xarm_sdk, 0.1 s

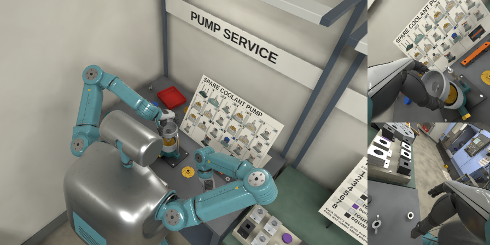R 287 -268 103, 0 0 -100, -71 -70 0, 96, tips 15 -12 123, 23 102 125, 6 106 125. L 440 77 192, 0 -1 -100, -99 13 0, 82, tips 16 0 124, 24 -97 125, 6 -98 125. Base. Camera -222 -476 1240, 53 37 -76, 60 -80 3
right.set_servo_cartesian([286.7, -267.5, 102.7, -179.9, 0.2, -45.4])
right.set_gripper_position(850)
right.move_thumb(15.3, -11.8, 123.1)
right.move_index(23.5, 102.3, 125.4)
right.move_middle(6.1, 105.8, 125.4)
left.set_servo_cartesian([440.1, 76.6, 192.5, -179.9, -0.4, -97.6])
left.set_gripper_position(725)
left.move_thumb(15.8, -0.4, 124.0)
left.move_index(24.3, -96.5, 124.9)
left.move_middle(6.1, -98.1, 125.0)
base.move(0.0, 0.0, 0.0)

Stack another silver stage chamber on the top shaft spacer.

right.set_servo_cartesian([286.7, -267.5, 101.8, -179.9, 0.2, -45.4])
right.set_gripper_position(835)
right.move_thumb(15.3, -5.8, 124.1)
right.move_index(23.5, 101.3, 125.4)
right.move_middle(6.1, 103.8, 125.5)
left.set_servo_cartesian([440.1, 76.8, 187.5, -179.9, 0.1, -97.6])
left.set_gripper_position(593)
left.move_thumb(16.1, -19.4, 124.0)
left.move_index(22.9, -85.9, 126.0)
left.move_middle(5.9, -90.8, 125.2)
base.move(-0.1, 0.0, 0.0)
